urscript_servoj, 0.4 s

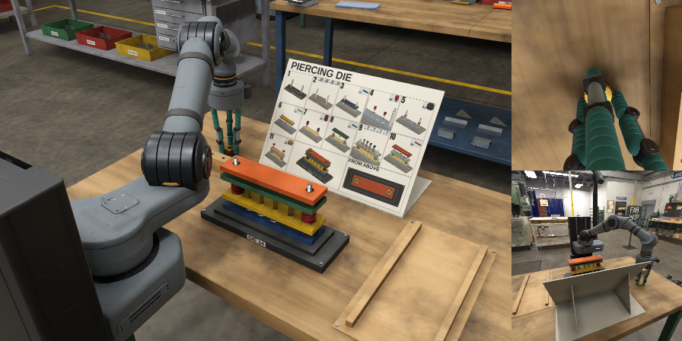R joints 7 -35 56 62 -20 73 67, 642 206 18, 1 1 -100, -86 -51 -1, 32. Torso joints 759. Base. Camera -294 -560 686, 69 50 -53, 57 -82 -3
servoj([0.1263, -0.6122, 0.9709, 1.0799, -0.3516, 1.2738, 1.1707])
rq_move(191)
set_torso([0.759])
set_base([0.000, 0.000, 0.0000])

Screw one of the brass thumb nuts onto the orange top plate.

servoj([0.1807, -0.6554, 0.8752, 1.1677, -0.3520, 1.2816, 1.0525])
rq_move(208)
